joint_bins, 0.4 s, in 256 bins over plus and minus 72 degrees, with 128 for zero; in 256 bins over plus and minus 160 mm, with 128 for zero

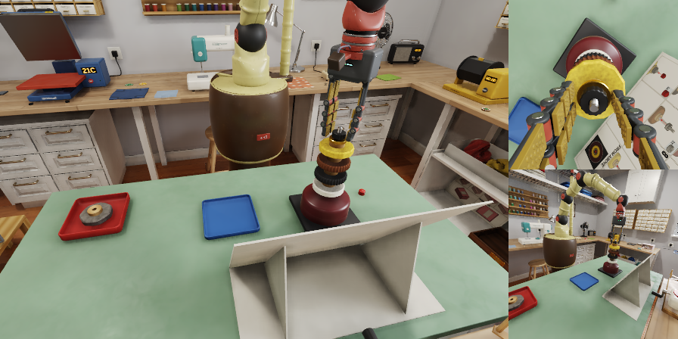R joints 0 22 22 76 0 60 -120, 684 2 271, 0 0 -100, 86 50 0, 42. Torso joints 256. Base. Camera 1150 -380 547, -77 28 -57, 33 94 0

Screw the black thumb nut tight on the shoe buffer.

128 128 127 129 128 128 104 4 128 128 128 128
